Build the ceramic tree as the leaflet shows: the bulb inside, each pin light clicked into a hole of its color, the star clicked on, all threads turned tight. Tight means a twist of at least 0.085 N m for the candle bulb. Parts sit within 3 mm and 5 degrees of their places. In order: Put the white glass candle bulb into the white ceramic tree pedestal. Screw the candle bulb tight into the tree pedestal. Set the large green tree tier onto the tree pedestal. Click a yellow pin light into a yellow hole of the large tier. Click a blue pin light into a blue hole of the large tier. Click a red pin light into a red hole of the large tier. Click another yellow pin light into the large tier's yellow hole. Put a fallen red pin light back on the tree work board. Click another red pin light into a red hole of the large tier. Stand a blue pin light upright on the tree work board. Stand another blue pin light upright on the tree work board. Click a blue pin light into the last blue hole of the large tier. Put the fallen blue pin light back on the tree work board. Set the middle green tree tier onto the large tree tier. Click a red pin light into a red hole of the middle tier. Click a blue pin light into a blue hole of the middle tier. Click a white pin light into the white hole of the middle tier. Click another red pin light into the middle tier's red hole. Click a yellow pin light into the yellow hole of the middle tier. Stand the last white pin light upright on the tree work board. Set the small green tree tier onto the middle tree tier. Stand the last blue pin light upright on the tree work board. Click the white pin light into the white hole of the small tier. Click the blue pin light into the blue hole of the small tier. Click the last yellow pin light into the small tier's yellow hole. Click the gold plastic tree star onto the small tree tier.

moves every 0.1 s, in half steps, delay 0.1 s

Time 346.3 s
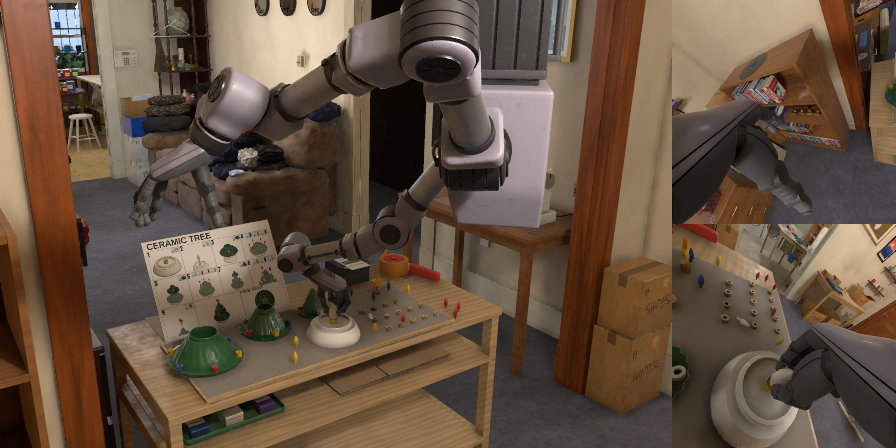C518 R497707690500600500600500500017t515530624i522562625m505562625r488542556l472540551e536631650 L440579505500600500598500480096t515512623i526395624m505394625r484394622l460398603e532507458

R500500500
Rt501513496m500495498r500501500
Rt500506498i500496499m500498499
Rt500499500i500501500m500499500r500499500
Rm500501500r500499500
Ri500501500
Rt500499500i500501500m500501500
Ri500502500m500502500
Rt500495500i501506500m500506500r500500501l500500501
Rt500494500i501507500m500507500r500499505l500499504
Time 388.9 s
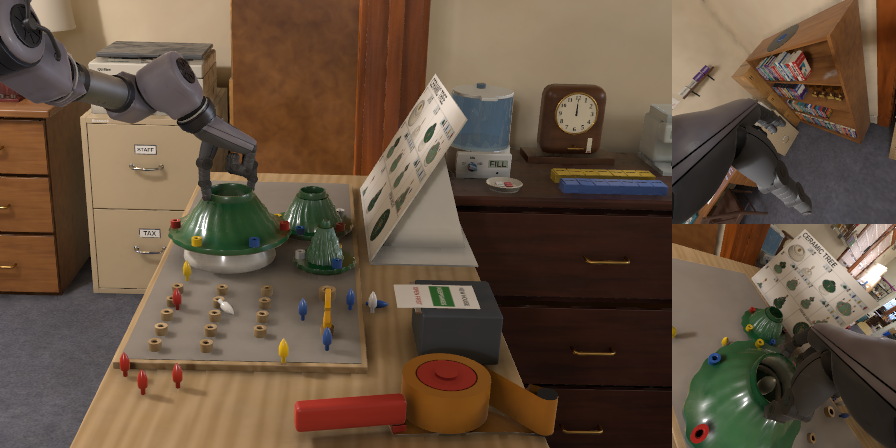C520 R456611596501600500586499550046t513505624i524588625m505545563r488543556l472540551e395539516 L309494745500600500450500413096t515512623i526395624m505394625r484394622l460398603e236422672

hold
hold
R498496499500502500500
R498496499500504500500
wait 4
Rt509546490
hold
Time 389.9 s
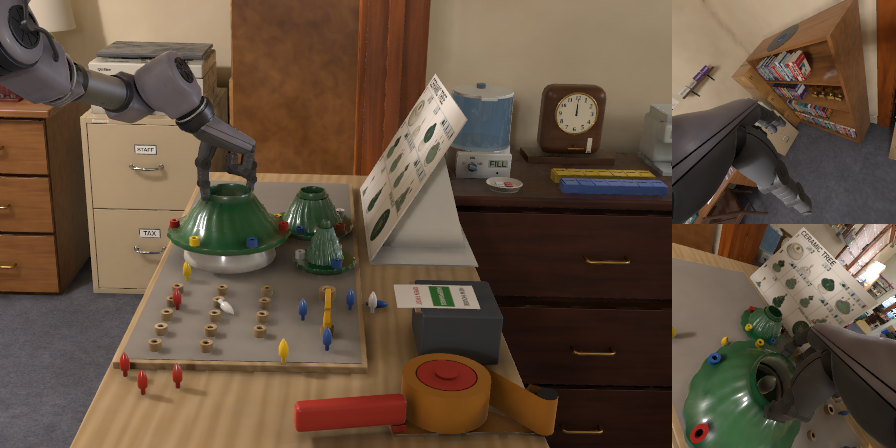C520 R456611596501600500587499549047t514505624i524588625m505545563r488543556l472540551e394539516 L309493745500600500450500413096t515512623i526395624m505394625r484394622l460398603e236422672

hold
R500500500t503524498i498474497
Rt498500500i500500501
R500500500t498500500i500501500
Rt498500500i500501500
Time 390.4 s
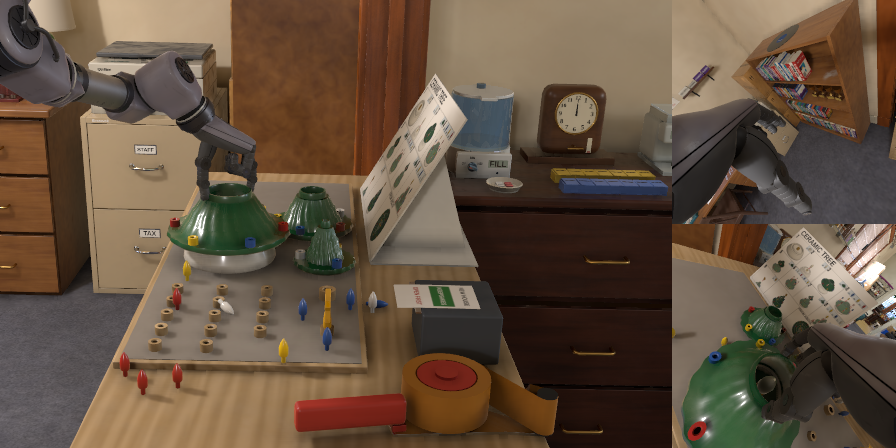C520 R456611596501600500587499549050t515502624i524590626m505545563r488543556l472540551e394539516 L309493745500600500450500413096t515512623i526395624m505394625r484394622l460398603e236421672

hold
Rt499500500i500501500
Rt500496500i500504500m500500501r500500501
Rt501492500i501508500m500499505r500498505l500499504
Rm500500506r500497506l501497505
Rt501497500i500503500m500500506r500497507l501498506
R500496500i500499500m500500506r500499506l500499505
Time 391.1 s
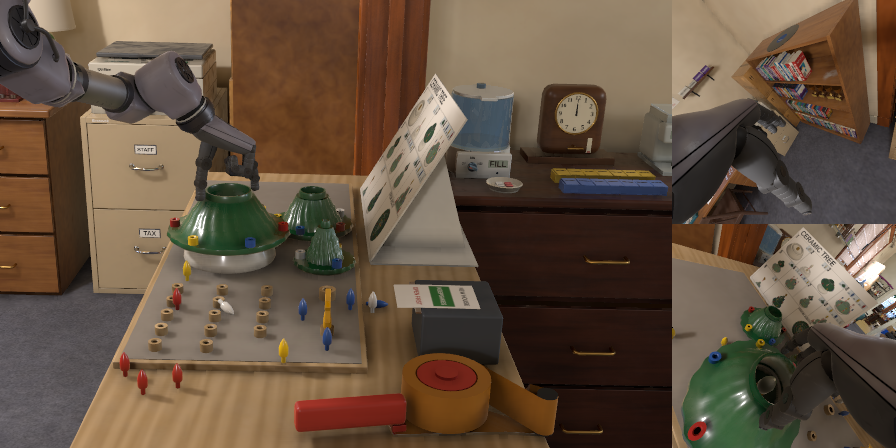C520 R456611596501600500587499549062t515495624i525599625m505544568r489540561l473538555e394539516 L309494745500600500450500413096t515512623i526395624m505394625r484394622l460398603e236422672

R500486500m500499505
R501474498l500500502
R499468497
R500472500m500500501
hold
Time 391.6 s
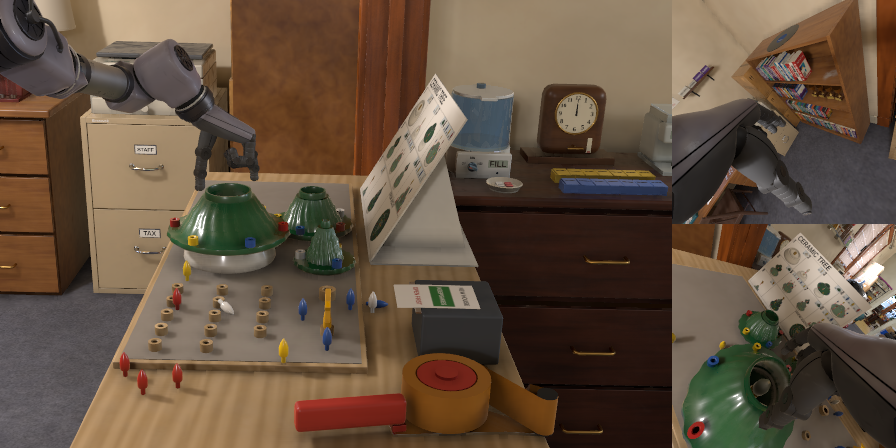C520 R456606596501600500587499549060t515495624i525597626m505543574r489540565l473538559e397537514 L309494745500600500450500413096t515512623i526395624m505394625r484394622l460398603e236422672

R499496502
hold
R500500500
R511502491500504500500t500503500i500496500
R530506474500510500500t500507500i499492500
R550508453500516500500t500510500i499490500
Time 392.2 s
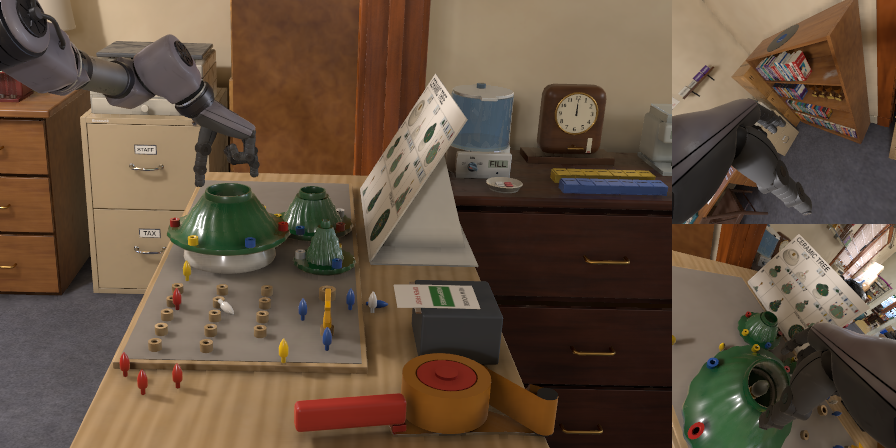C520 R457605595501600500588499547057t515497625i525595626m505543574r489540565l473538559e401534512 L309493745500600500450500413096t515512623i526395624m505394625r484394622l460398603e236422672

R565512438500524500500t500511500i499489500
R575514422500532500500t500511500i499489500
R579518409500536500500t500511500i499489500
R581518392500538500500t500510500i499489500
R574518388500540500500t500509500i499489500
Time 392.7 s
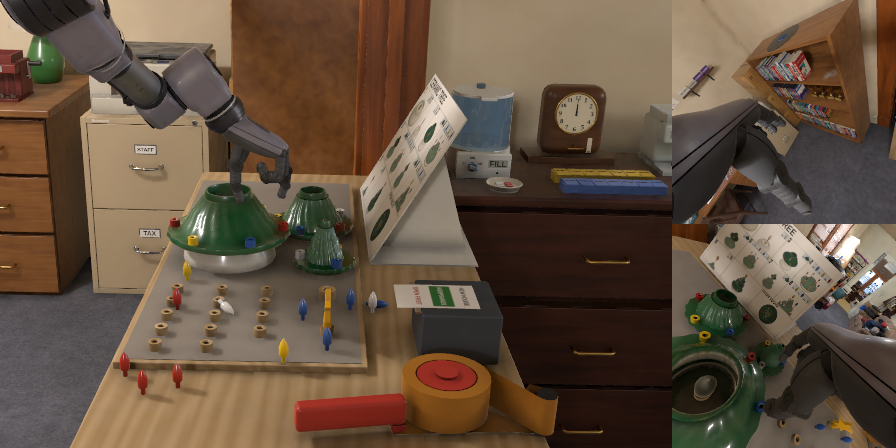C520 R476609575500600500597500523033t515513625i523578626m505543574r489540565l473538559e421517506 L309493745500600500450500413096t515512623i526395624m505394625r484394622l460398603e236422672

R566516385500540500500t500508500i499490500
R564516380498542499500t500508500i500495500
R557514376498540499500t500501499i500496499
R551516369500540500500t501516496i499482494m500500498r500500499l500500499
R540520368500540500500t500501500i500499500m500501500r500500501l500500501
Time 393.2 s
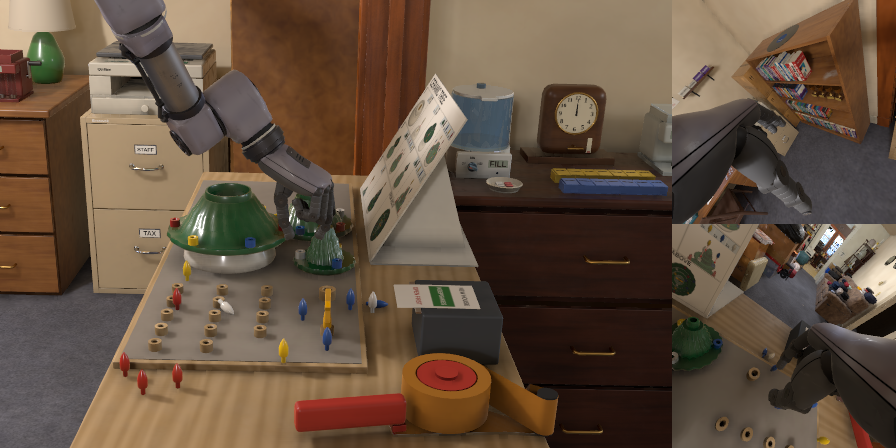C520 R492614544500600500599500487017t515523624i522566625m505543574r489540565l473538559e430505506 L309493745500600500450500413096t515512623i526395624m505394625r484394622l460398603e236422672

R530524373498540499500t499502501m500500501
R519534386498536499500t500507499i500497500m500500499r500501500l500500499
R512546409498532499500t500499501i501504501m500499500r500501500l500499500
R504556438500526500500i500503501l500499500
R498554474500518500500m500500501r500500501l500500501
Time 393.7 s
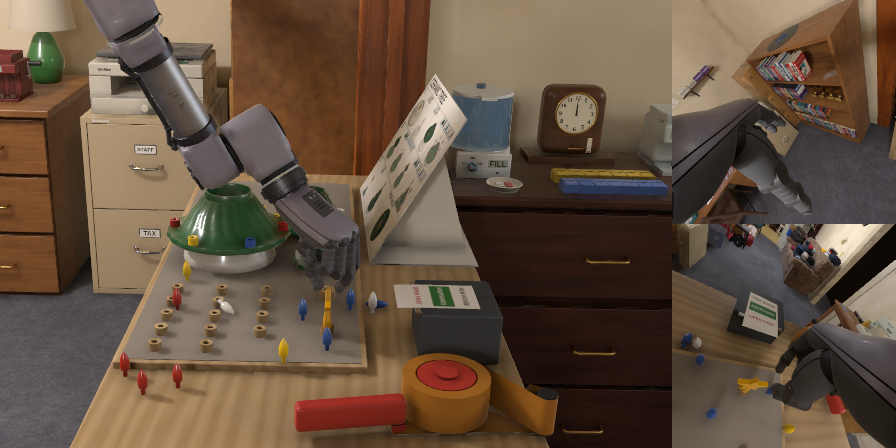C520 R499621516500600500591500458004t515532623i522559624m505544573r489541566l473537559e425512506 L309494745500600500450500413096t515512623i526395624m505394625r484394622l460398603e236422672

R497540495498510499500
R497520501498504499500t500499500
hold
R500500500
hold
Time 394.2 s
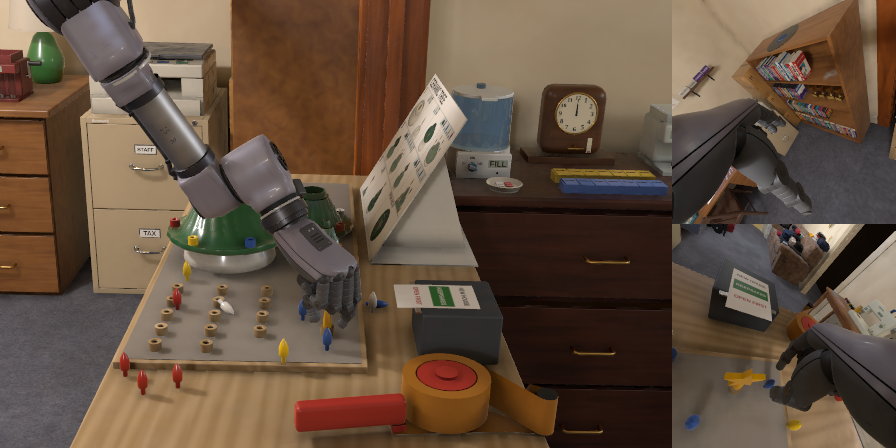C520 R499629513500600500587500450013t515527625i522566626m505543574r489541566l473537560e421523511 L309494745500600500450500413096t515512623i526395624m505394625r484394622l460398603e236422672

hold
hold
hold
hold
R500516500
R501530498
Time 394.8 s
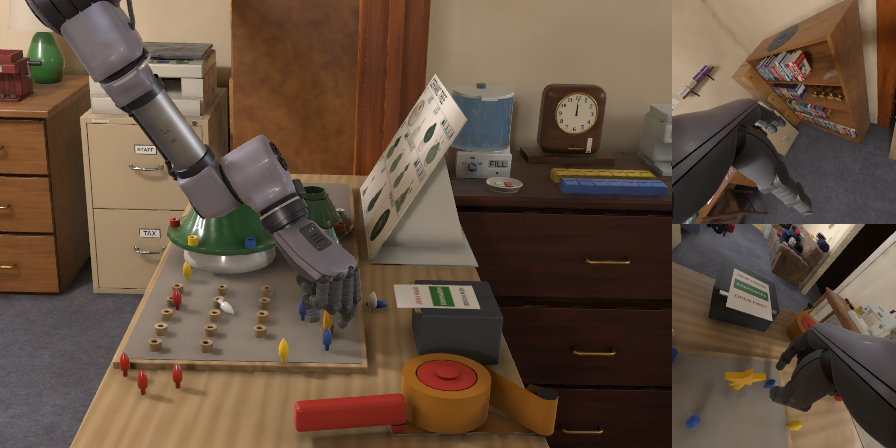C520 R499630513500600500587500451013t515527625i522566626m505543574r489541566l473537560e420524512 L309494745500600500450500413096t515512623i526395624m505394625r484394622l460398603e236421672

R499534502
R500524500
R500514500
hold
R500500500
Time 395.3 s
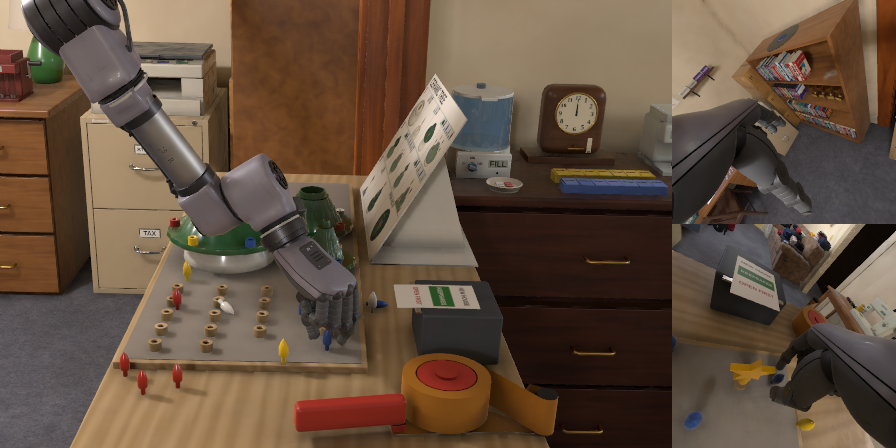C520 R499636513500600500587500451013t515527625i522566626m505543574r489541566l473537560e419530516 L309493745500600500450500413096t515512623i526395624m505394625r484394622l460398603e236422672

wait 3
Rt500505500i500496500
Rt500506500i500494500
Rt500506500
Rt500505500i500494500
Rt500505500i500494500
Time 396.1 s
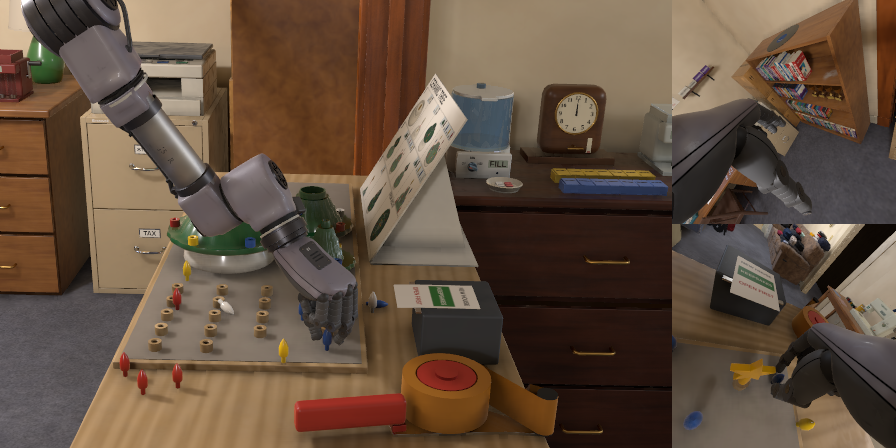C520 R499636513500600500587500450005t515532625i522561626m505543574r489541566l473537560e419530517 L309493745500600500450500413096t515512623i526395624m505394625r484394622l460398603e236422672

Rt500505500i500494500
Rt500503499i500496499
Rt501508497i499491496m500500498r500500498l500500498
Rt502514495i499487494m500500497r500500497
Rt502515495i499486494m500500497l500500497
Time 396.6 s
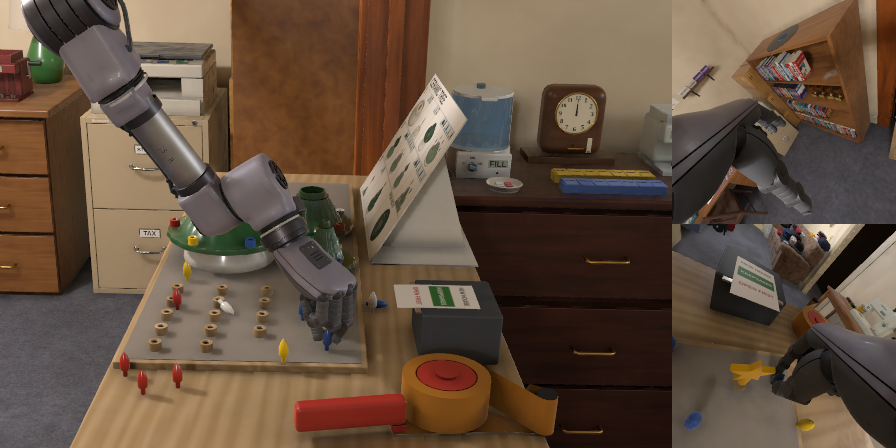C520 R499635513500600500587500450001t514534625i521557626m505544573r489541566l473537559e419530516 L309493745500600500450500413096t515512623i526395624m505394625r484394622l460398603e236422672

R500494500t503516495i499486494m500500497r500500497
R502482501t503515495m500500497r500500497l500500498
R502470501m500500497l500500498
R502462501t504515495m500500497r500500497l500500498
R497470501
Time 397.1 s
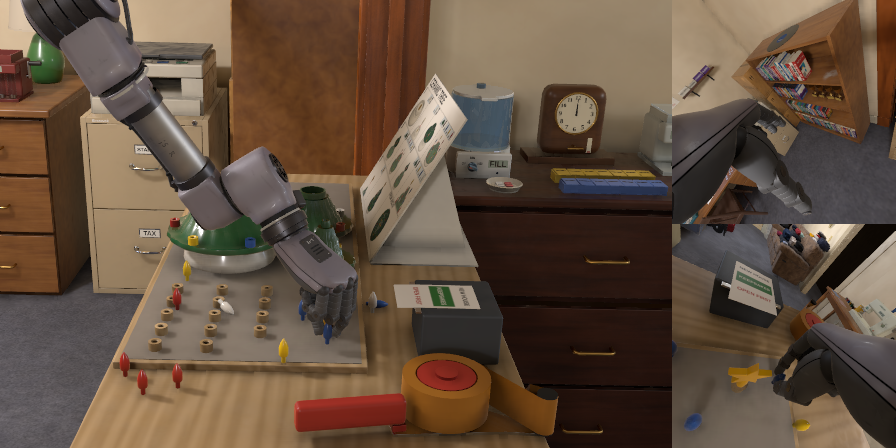C520 R499632513500600500587500450000t513536624i521556625m505544569r489541561l473537556e420527514 L309493745500600500450500413096t515512623i526395624m505394625r484394622l460398603e236422672

R499484502m500500497r500501497l500501498
hold
R500500500m500500497r500501497l500501498
hold
hold
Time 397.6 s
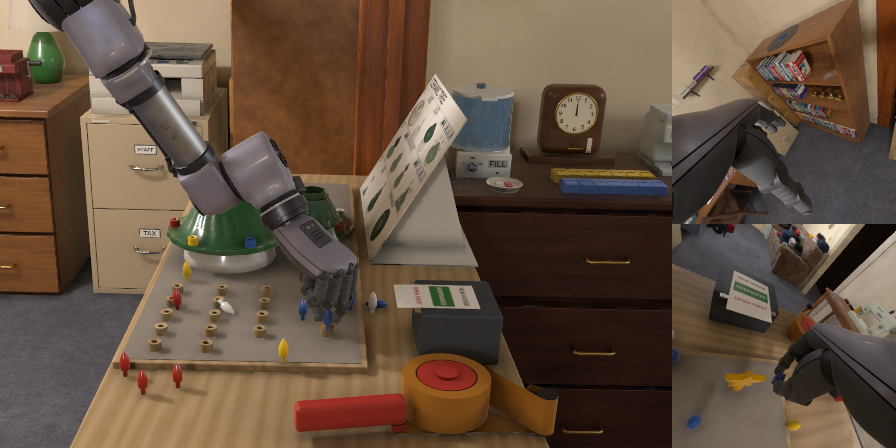C520 R499628513500600500587500450000t514536624i521556625m505544564r488542556l473539552e421522510 L309493745500600500450500413096t515512623i526395624m505394625r484394622l460398603e236422672

Rm500501499r500501499l500501499
hold
R500502500
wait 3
R491480503500494500500
R479462512500484500500
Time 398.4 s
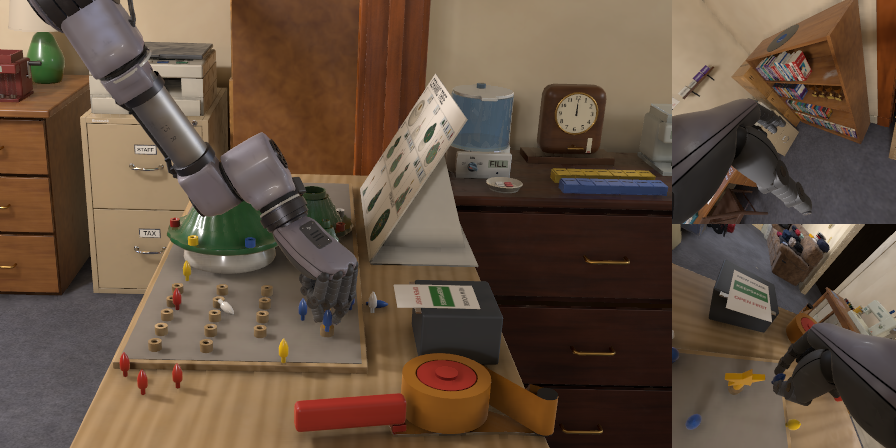C520 R499628513500600500587500450000t514536624i521556625m505545563r488543556l472539552e421522510 L309493745500600500450500413096t515512623i526395624m505394625r484394622l460398603e236422672

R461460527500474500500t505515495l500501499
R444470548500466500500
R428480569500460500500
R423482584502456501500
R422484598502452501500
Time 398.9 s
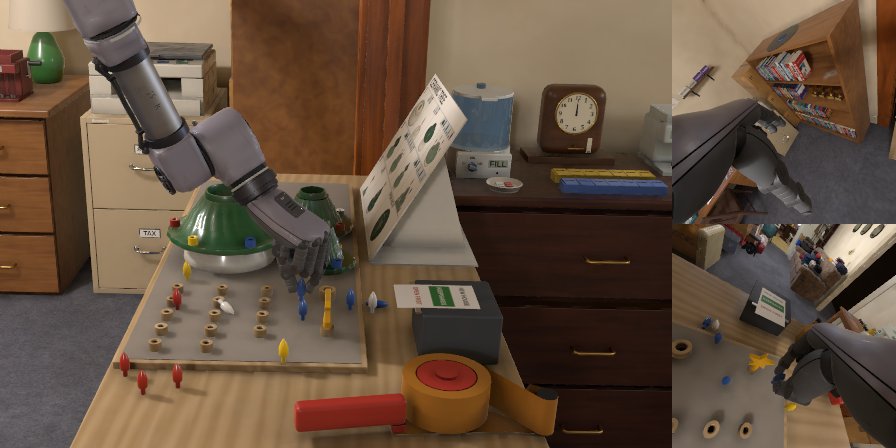C520 R485620525501600499597499477000t514536624i521556625m505545563r488543556l472540551e422506501 L309494745500600500450500413096t515512623i526395624m505394625r484394622l460398603e236422672

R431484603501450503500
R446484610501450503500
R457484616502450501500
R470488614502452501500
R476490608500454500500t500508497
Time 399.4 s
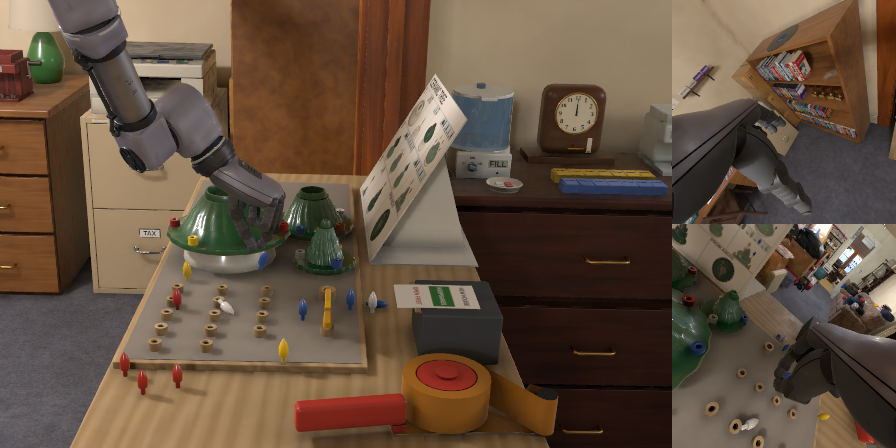C520 R471616550500600500599500516000t516541623i521551623m505545563r488543556l472540551e419507500 L309494745500600500450500413096t515512623i526395624m505394625r484394622l460398603e236422672

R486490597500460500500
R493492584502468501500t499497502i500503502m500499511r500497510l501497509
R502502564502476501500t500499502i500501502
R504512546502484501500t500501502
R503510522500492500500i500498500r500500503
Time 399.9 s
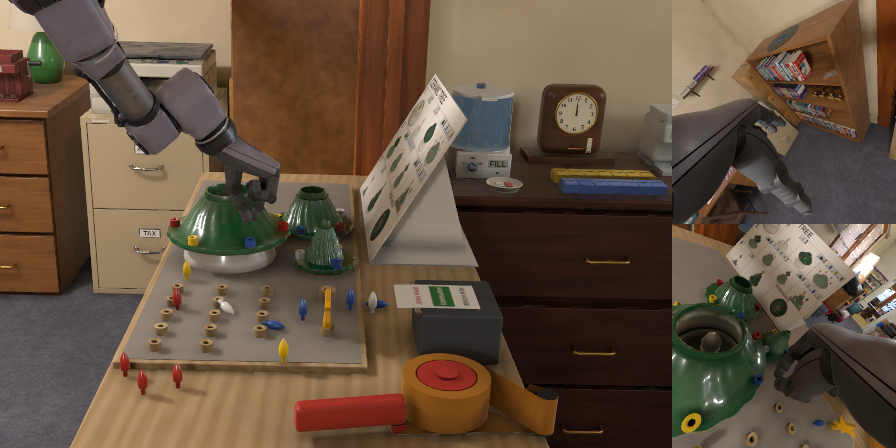C520 R468615574500600500588500548000t515540624i521553625m505543573r489540564l473537558e413520505 L309493745500600500450500413096t515512623i526395624m505394625r484394622l460398603e236421672

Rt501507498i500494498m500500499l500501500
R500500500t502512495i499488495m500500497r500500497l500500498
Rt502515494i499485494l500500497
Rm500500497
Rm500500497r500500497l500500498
